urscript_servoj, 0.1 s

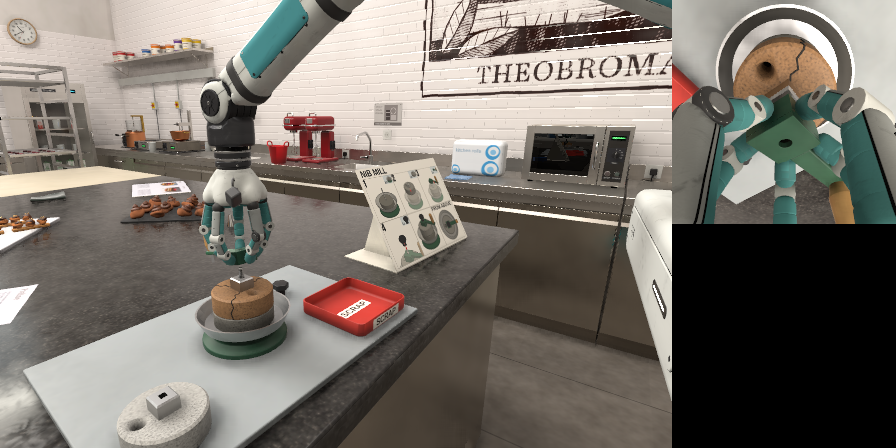R joints 0 51 73 0 56 9, 717 -4 179, 0 0 -100, 99 -16 0, 44, tips 0 -27 148, 26 -8 148, 19 26 147, -18 26 147, -25 -8 148. Torso joints 867. Camera 229 457 411, 51 -82 -27, -85 -53 -1
servoj([0.0080, 0.8874, 1.2785, 0.0034, 0.9751, 0.1527])
rq_move(184)
set_thumb([0.000, -0.027, 0.148])
set_index([0.026, -0.008, 0.148])
set_middle([0.019, 0.026, 0.147])
set_ring([-0.018, 0.026, 0.147])
set_little([-0.025, -0.008, 0.148])
set_torso([0.867])

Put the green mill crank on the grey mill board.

servoj([0.0080, 0.8773, 1.2803, 0.0026, 0.9797, 0.1532])
rq_move(208)
set_thumb([0.000, -0.018, 0.145])
set_index([0.013, -0.005, 0.142])
set_middle([0.016, 0.015, 0.143])
set_ring([-0.015, 0.015, 0.143])
set_little([-0.013, -0.006, 0.143])
